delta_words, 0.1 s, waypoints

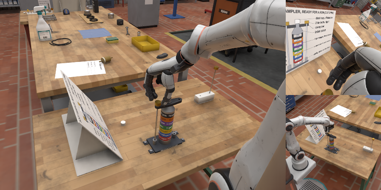R 74 459 682, 0 100 1, -73 0 69, 34, tips 21 39 177, 33 94 178, 9 94 178, -14 57 94, -30 55 84. Base. Camera 725, 2 55 84, 100 -3 0

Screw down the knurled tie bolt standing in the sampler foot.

R down 1 tipnear 1 ccw 5 open 1t500500500i500500500m500501500r500500500l501500500 B500500500
